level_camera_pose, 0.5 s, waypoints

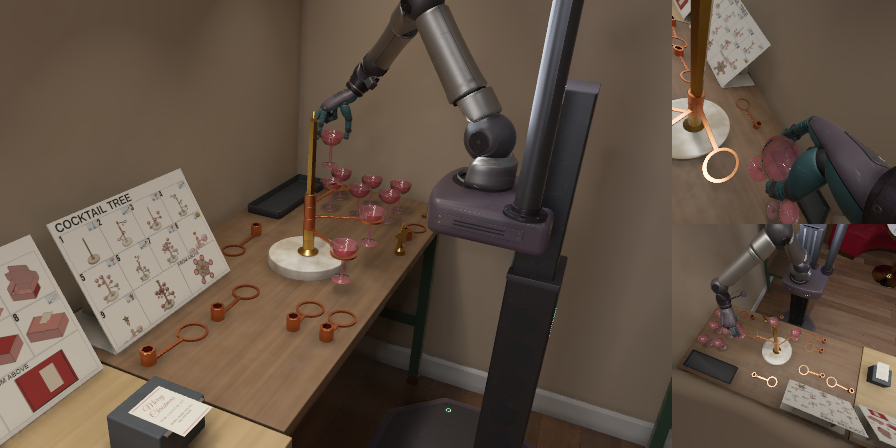R 18 460 1686, 0 100 0, -99 0 -11, 69, tips 15 8 125, 23 95 127, 6 88 125, -10 43 56, -22 42 51. Base. Camera 775, 2 41 91, 100 -6 0
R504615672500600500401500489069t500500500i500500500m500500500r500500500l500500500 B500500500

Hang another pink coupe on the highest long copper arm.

R511618657500600500401500484054t499509500i500501500m500490499
